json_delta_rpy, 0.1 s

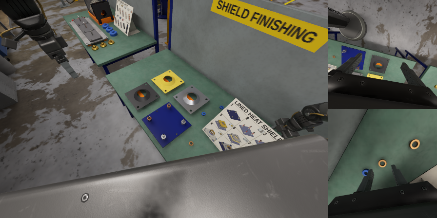R 250 -741 64, 0 0 -100, -98 17 0, 51. L 577 302 463, 0 0 -100, 86 50 0, 110. Base. Head -10 58. Camera 117 -12 776, 52 -9 -85, -17 -98 0

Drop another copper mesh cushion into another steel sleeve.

{"right": {"position": {"x": 0.2, "y": 0.5, "z": -12.0}}}
